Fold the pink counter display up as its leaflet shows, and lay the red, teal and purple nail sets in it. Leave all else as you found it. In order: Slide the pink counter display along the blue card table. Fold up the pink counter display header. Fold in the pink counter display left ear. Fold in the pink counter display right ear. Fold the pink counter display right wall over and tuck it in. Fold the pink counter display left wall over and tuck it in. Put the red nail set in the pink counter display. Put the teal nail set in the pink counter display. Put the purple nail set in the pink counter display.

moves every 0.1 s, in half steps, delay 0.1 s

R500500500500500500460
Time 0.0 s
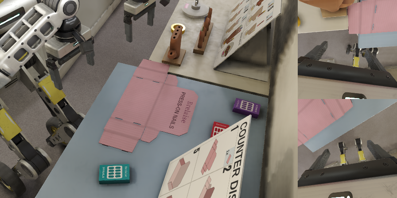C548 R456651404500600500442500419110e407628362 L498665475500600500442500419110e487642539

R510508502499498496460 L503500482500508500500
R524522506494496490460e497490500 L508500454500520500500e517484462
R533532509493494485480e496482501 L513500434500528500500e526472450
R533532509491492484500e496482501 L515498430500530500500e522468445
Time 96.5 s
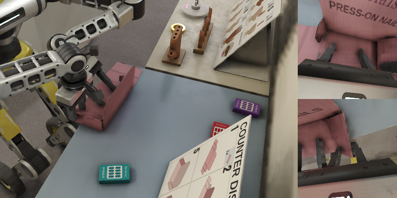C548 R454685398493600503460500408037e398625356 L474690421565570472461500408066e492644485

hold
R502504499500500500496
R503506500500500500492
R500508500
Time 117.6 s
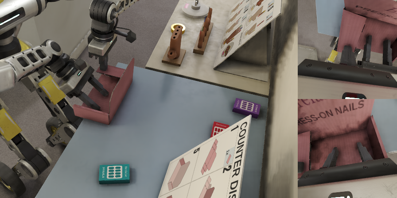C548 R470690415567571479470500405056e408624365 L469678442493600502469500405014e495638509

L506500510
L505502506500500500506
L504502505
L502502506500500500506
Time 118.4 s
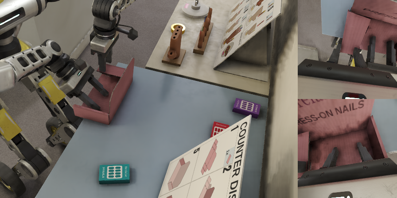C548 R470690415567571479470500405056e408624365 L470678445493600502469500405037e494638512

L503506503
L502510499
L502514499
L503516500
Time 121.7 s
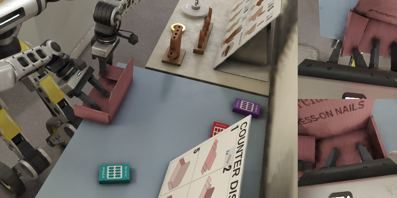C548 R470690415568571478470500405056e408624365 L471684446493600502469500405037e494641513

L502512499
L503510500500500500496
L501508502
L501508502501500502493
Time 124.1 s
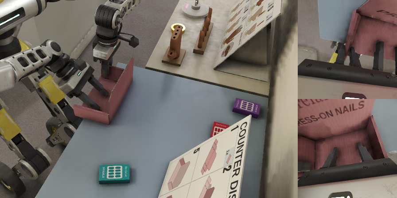C548 R470690415568571478470500405056e408624365 L471687447493600501469499405015e494642515

hold
hold
hold
L500502500503500500504
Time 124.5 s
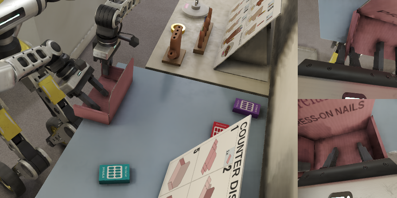C548 R470690415568571478470500405056e408624365 L471687447493600502469499405013e494642515

hold
hold
L500500500501500502492
hold
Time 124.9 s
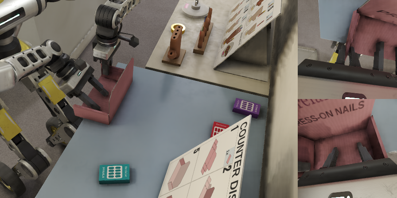C548 R470690415568571478470500405056e408624365 L471687447493600502469499405012e494642515

L502498499500500500496
R500518500 L499498496500500500497
hold
hold
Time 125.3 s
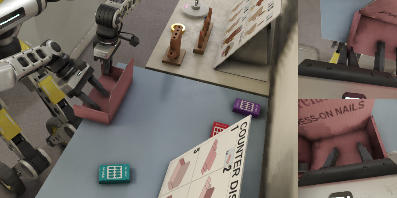C548 R470690415567571478470500405056e408624365 L471687448493600502469500405006e494642515

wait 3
L500498494498500501507
L499500496
L499502496
L500504497
L500506497
L500508497
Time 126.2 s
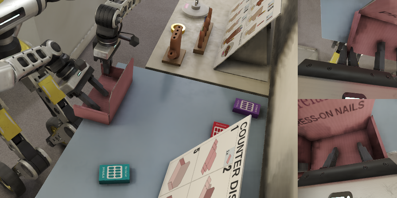C548 R470690415568571479470500405056e408624365 L471687448493600503469500405006e494642515

L500510497
L500512497
L500514497
L500514497
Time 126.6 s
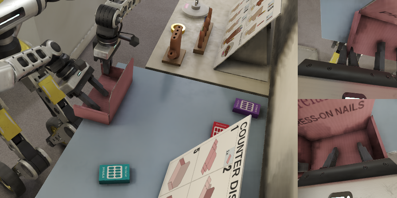C548 R470690415568570478470500405056e408624365 L471687448493600503469500405007e494642515

L500514497
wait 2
R500510500 L500510497
R499502498501502504497 L500508497
R495492497 L502506499
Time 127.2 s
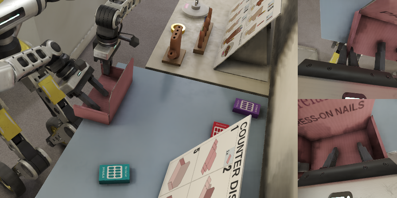C548 R470690415567571479470500405056e408624365 L471687448493600503469500405007e494643515

R492484494502500506497 L502504499
R489476493503500510497
R483474499504500515500 L503504497
R477470501507500518500 L506504498
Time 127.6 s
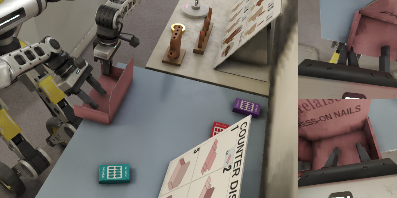C548 R468686414563575479469500405050e405620363 L471687448493600502469500405006e494643516

R476468499507500518500 L510502497
R479470497505500519500 L517502496
R482474494505500519516 L523502496
R487476485505506519500 L527502495
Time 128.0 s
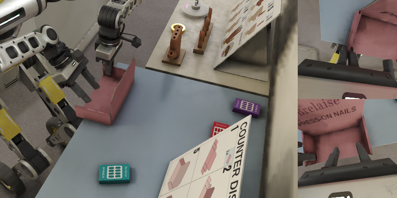C548 R463679414552584483469500405050e401615361 L474687447493600502469500405006e494643516

R490478472507512518500 L535502494
R488480463507514518500 L537502495
R484482456507514518500 L537504495
R483488452508514519500 L539504493
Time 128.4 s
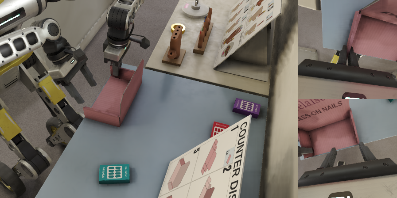C548 R460674408539591484461501408066e396614358 L481687446492600502469500405006e494643516

R484494450508514519520 L539504493
R488500452507518515500 L539504493
R491502452507524512500 L537504495
R496504451507526512500 L533504496
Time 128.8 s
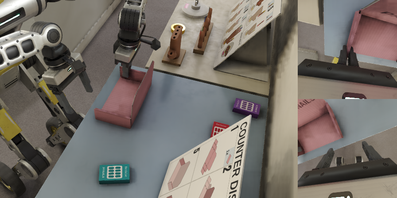C548 R457673397526596486450501413086e391615354 L490687445492600502469500405006e494643515

R500504448507526512500 L529504497
R503504448509526511500 L525504495
R506504451509526511500 L520504496
R507504455507526512500 L513504497
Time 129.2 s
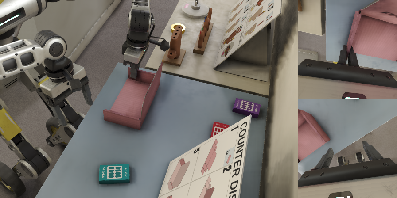C548 R457674386515598489434502425086e389618352 L495687444492600502469500405006e494643514

R506504464506526510500 L507504499
R505502478504516505500 L504504499
hold
R502500499500500500500
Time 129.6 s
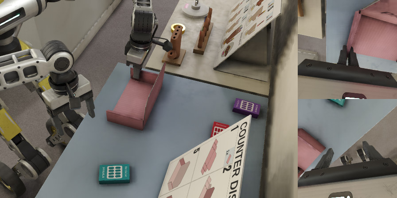C548 R458674379507599492423500436086e389619352 L497687443492600502469500405006e494643513

L500504500
R502500499500502500514 L500504500502500499518
R502500487501510502500e498494501 L500502500500500497500
R505498475504520505500 L500500500
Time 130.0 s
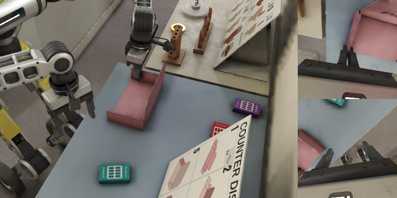C548 R458674378507599492421500438100e389618352 L497688443493600502469500405024e494643513

R505500472505524503500 L498496501
R505506472504526502500 L498490501
R505508472504526502500 L500478500
R505508475504526502500 L500464500
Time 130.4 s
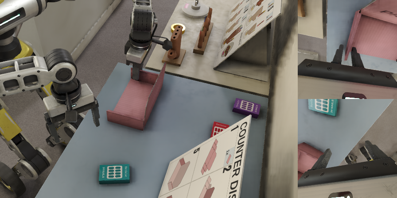C548 R459675372503600494411500454100e389619352 L497685444494600502469500405024e494642513

R505508478504526502500 L500456500
R505508478504526502500e503504500 L499452498499500498540e500472494
R506508479504526502500 L500458494498500491540
R506508482504526502500 L501466492496500483540
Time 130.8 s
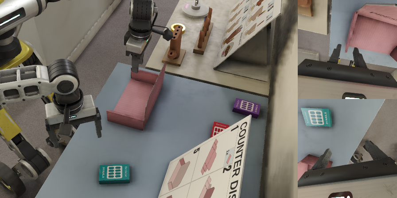C548 R460676367501600497404500473100e390620352 L497675443497600501469500405064e494637513

R507510486504526502500 L500472484493500480532
R509510489504524502500 L501474476493500480500
R505508493501514502500 L500478469493500480500
R500504497 L500482469495500481500
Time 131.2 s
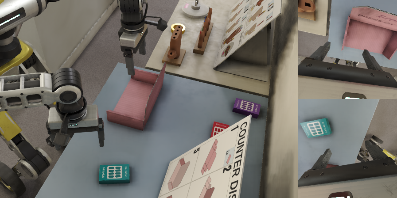C548 R462678365499600500401499489100e391622352 L497670438512599496469500405096e494634510

R500500500 L499488480495500488500
hold
hold
hold
hold
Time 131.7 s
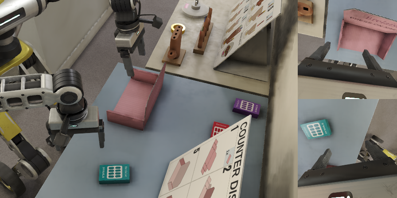C548 R462678365499600500401499489100e391622352 L497668436517598494469500405096e494633508

hold
hold
R498500501 L498500501
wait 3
R499494498 L500496500
R499482498e499480498 L500484500e500480500
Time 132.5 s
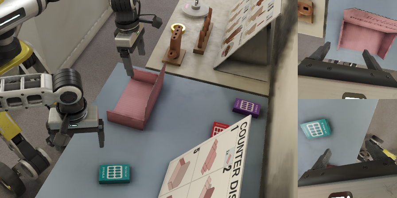C548 R462678365499600500401499489100e391621352 L497668436517598494469500405096e494633508

R500466500e500462500 L500466500e500462500
R501454502e500454500 L500452500e500454500
R500448500e500454500 L500448500e500452497
R500448500e498452501 L500448500e500452497
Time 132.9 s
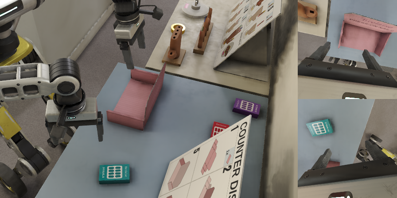C548 R462668365499600500401499489100e391612352 L497658436517598494469500405096e494623508

R500454500e498454501 L500454500e499456498
R500466500e500462500 L500466500e500462500
R500482500e500474497 L500482500e501474502
hold
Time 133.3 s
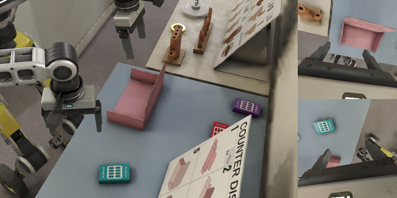C548 R462661365499600500401499489100e391604352 L497650436517598494469500405096e494615508

hold
hold
hold
hold
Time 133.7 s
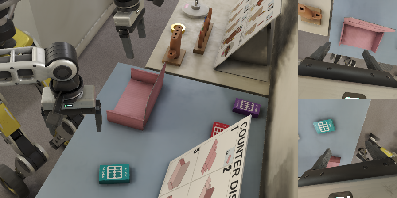C548 R461661365499600500401499489100e391604352 L497651436517598494469500405096e494615509

B506500500
B520500500
B535500500
B546500500
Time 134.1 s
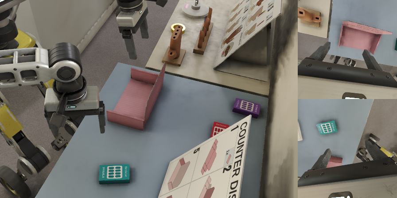C548 R468661360500600500401499489100e397604347 L503650432517598494469500405096e501615504

B548500500
B542500499
B529500499
B512500500
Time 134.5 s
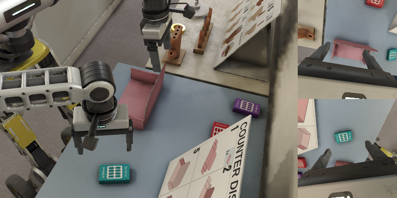C548 R483661349499600500401499489100e412604337 L518651420517598494469500405096e516615493

hold
hold
hold
hold
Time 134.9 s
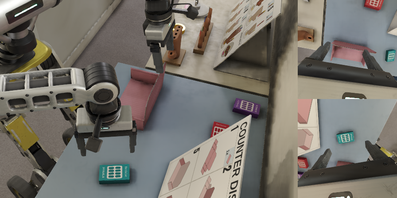C548 R482661350499600500401499489100e412604337 L518651421517598494469500405096e515615493

hold
R500498500
hold
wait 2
R500508500 L518500487500500497506
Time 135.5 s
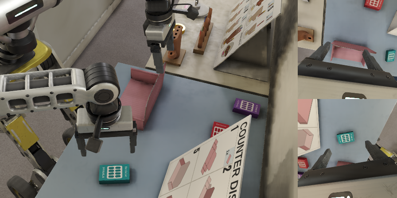C548 R483661350499600500401499489100e412604337 L518651421517598494469500405096e516615493

R501516502 L535500476499500496500
R501520502500502500500 L541502468498500494500
R503518503 L544504468496500493500
R503516503 L543504467498500494500
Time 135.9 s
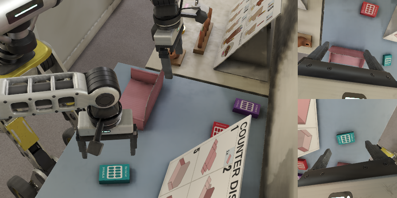C548 R483664350499600500401499490100e413605337 L526651415521597493469500405102e516615488

R501518502500502500500 L541504465498500494500
R501518502 L541504465498500491500
R501516502 L541508465498500491500
R501516502 L542512462498500494500
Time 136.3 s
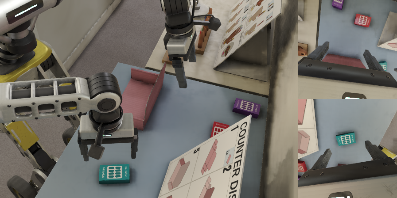C548 R483668350499600500400499491100e413607337 L535652407526596492469500405102e515616481

R503516500500502500500 L543516458498500494500
R503516500 L545522457498500491500e493504461
R501518502 L545528454498500491500e491504458
R501518502 L544532455496500493500e491510458
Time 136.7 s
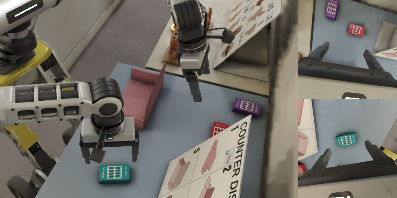C548 R484672351499600500400499492100e414609337 L545657397531595491469501405102e514617472

R500518500502502499500 L539536457496500493500e490514457
R501516502 L534538463495500491500
R501518502 L530540470498500491500
R503516503 L525540477498500494500
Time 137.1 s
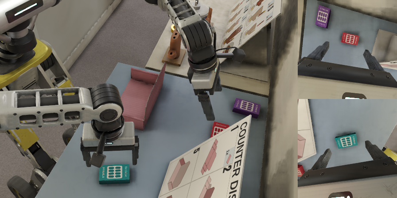C548 R484676351500600500400500493100e414610336 L553665389536593489469500405102e511620464

R501516502500502500500 L520542480497498497500
R503516503 L519542482499498496500
R503518503 L517544483
R501518502 L512548487
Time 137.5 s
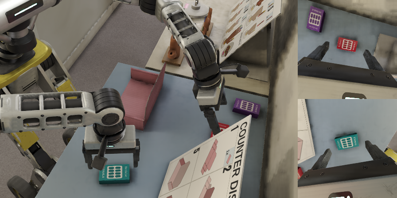C548 R484679351500600500400500494100e415612337 L557675385538592489470500404102e509625458

R501516502500502500500 L509546492499498498500
L505528496
L502510499499500498500
hold
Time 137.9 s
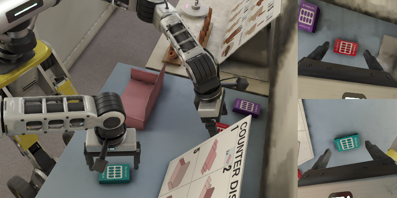C548 R485681352500600500400500495100e415613337 L558681384539591488471500404102e507628456

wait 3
L499498498
hold
L499498498
R500502500
hold
hold
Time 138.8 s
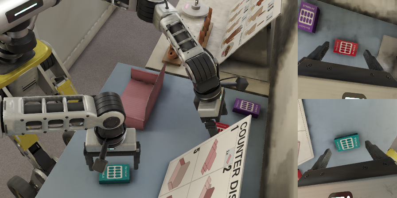C548 R485681352500600500400500494100e415613337 L558681384539591488471500404102e508628456

R500510500500500500496 L500508500500500500496
R497520500 L501518502
R497524500499500498500 L501522502
R500522500 L501520502
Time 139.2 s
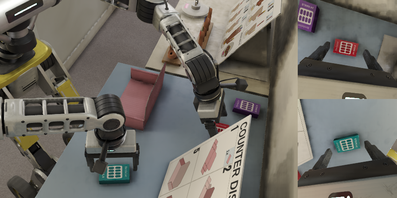C548 R484684352500600500400500495096e415615336 L558683384539591488471500404098e507630456

R500520500 L501520502
R500520500 L501522502
R497522500 L500520500500500500497
R497522500 L500518500500500500497
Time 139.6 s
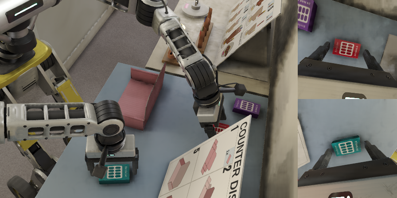C548 R484689352500600500400500494096e416617336 L558688384539591488471500404098e507632456

L501512502
R500504500
L500500500
R500500500500500500496 L500500500500500500496
